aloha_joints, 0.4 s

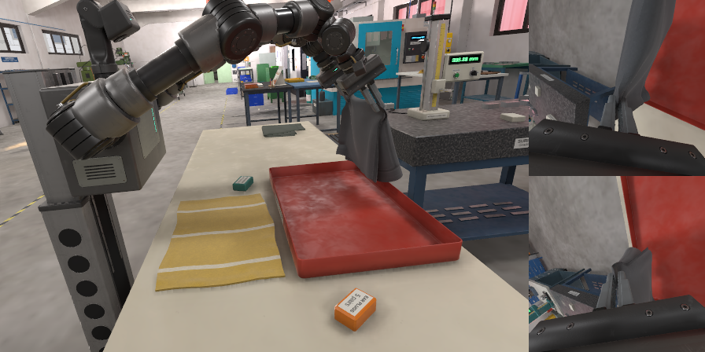R joints 121 -1 -127 46 -61 24 54, 773 -135 305, 53 -1 -85, -85 2 -53, 6. L joints 120 -8 -131 38 -60 30 -126, 777 87 304, 53 -1 -85, -85 2 -53, 7. Torso joints 645. Base. Camera 389 -951 444, 8 93 -35, 99 -11 -7
[2.091, -0.139, -2.288, 0.667, -1.043, 0.519, -2.198, 0.06, 2.115, -0.011, -2.219, 0.806, -1.073, 0.414, 0.944, 0.06, 0.645, 0.000, 0.000, 0.000]

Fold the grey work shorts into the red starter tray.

[2.093, -0.136, -2.284, 0.673, -1.044, 0.513, -2.196, 0.04, 2.117, -0.009, -2.217, 0.812, -1.073, 0.409, 0.946, 0.04, 0.645, 0.000, 0.000, 0.000]
